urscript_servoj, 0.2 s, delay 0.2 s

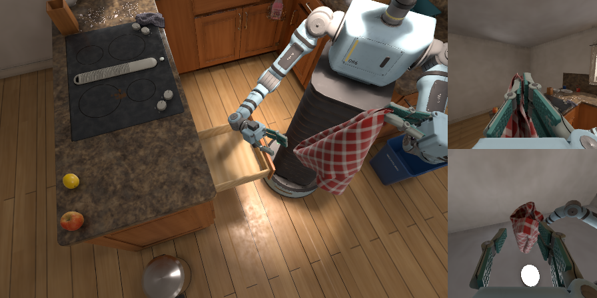R joints 21 21 65 134 -79 -100, 477 -170 1173, 35 86 38, -92 40 -4, 60. L joints 68 5 83 93 -75 150, 500 22 1533, 17 -96 22, -99 -17 0, 3. Torso joints 503. Camera 923 -159 1970, -39 -20 -90, -45 89 0
servoj([0.3606, 0.3752, 1.1275, 2.3302, -1.3760, -1.7525]) # right
rq_move(128) # right
servoj([1.1864, 0.0902, 1.4482, 1.6217, -1.3030, 2.6182]) # left
rq_move(248) # left
set_torso([0.503])

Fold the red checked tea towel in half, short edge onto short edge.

servoj([0.3793, 0.2092, 0.9841, 2.4236, -1.4492, -1.9387]) # right
servoj([1.2040, 0.0784, 1.4565, 1.6076, -1.2790, 2.6438]) # left
rq_move(255) # left
